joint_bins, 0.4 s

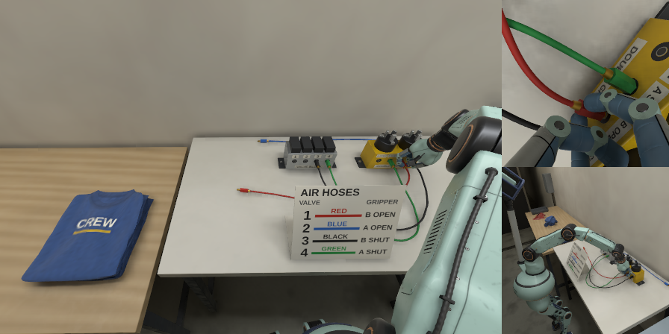R joints 51 53 60 22 50 -55, 470 -521 60, 29 -5 -96, 95 -13 29, 19, tips 0 28 100, 12 1 141, -12 -1 141. Torso joints 281. Base. Camera 49 193 670, 66 -15 -74, -22 -98 0

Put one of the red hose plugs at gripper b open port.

128 128 128 128 128 128 67 128 128 129 141 134 132 115 134 133 128 128 128 128
